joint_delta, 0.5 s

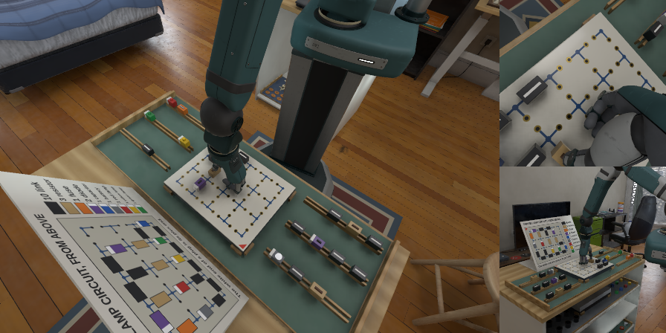R joints 12 51 105 24 -91, 497 -129 64, -11 -59 -80, 16 78 -60, 22, tips 16 35 125, 22 71 100, 5 74 105. Torso joints 716. Base. Camera 785 68 599, -53 -20 -83, -43 90 5

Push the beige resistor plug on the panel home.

R502469512521498493t500507498i500500500m500500500 B500500500
